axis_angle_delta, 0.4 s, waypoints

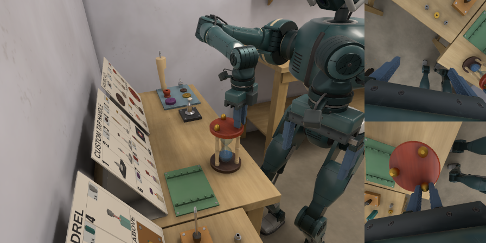R 443 -38 1007, 1 0 -100, -98 -19 0, 18. L 519 237 1080, 1 0 -100, 0 -100 0, 110. Base. Camera 946 418 1423, -46 -72 -52, -82 57 -7

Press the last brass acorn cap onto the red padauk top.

right position: 0.0 0.0 -0.8; rotation: -0.39 -0.34 0.86 0.5; gripper: 0.0
left position: 0.0 0.0 0.0; rotation: -0.17 0.98 0.07 0.4
base: -0.1 0.0 0.0
